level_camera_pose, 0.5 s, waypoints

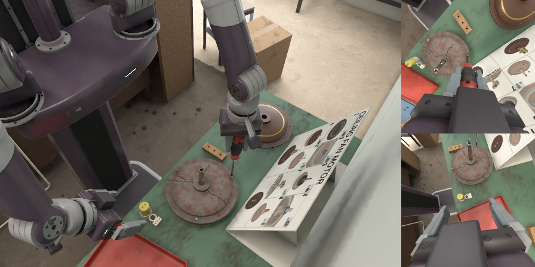R -173 658 274, 39 82 42, 73 0 -68, 94. L 93 658 457, 0 100 0, 100 0 5, 33. Base. Camera 865, 0 80 60, 100 0 0
R457665319539582542573500432094 L523664364500600500600500505033 B500500500

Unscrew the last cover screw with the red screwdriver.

R457665318 L524665364500600500577500436023
